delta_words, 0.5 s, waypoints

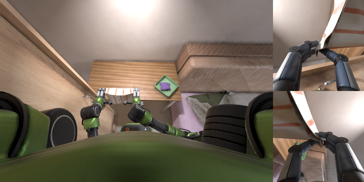R 0 650 291, 0 31 95, 1 -95 31, 0, tips 0 -6 141, 12 7 144, -12 7 144. L -245 656 295, 0 31 95, 0 95 -31, 0, tips 0 5 141, 12 -8 144, -12 -7 144. Base. Head 0 66. Camera 1789, 0 91 41, 100 0 0

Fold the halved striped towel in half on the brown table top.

R down 1 away 1t500514493i500489495m500489495 L down 1 tipnear 1t500485492i500513494m500513494 B500500500 E500500
